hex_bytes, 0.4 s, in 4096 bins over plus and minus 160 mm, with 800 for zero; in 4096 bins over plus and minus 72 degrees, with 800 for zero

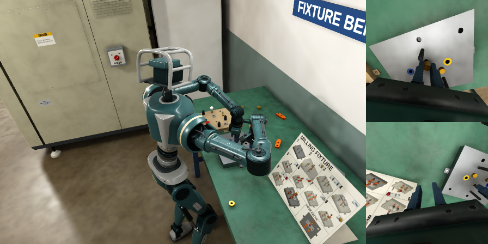R 269 923 981, 0 100 0, -66 0 75, 27. L 215 1012 1200, 0 100 0, -33 0 -94, 17. Base. Camera 1085, -6 57 82, 99 11 0

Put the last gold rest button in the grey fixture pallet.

800800800800800800C1D7F6800888800800800FFF800800800
